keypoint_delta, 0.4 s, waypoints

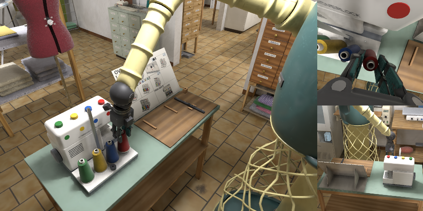R -161 652 652, -13 98 12, 68 0 74, 36. Camera 794, 0 61 79, 100 0 0

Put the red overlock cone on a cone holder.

R500519499488499491510499513
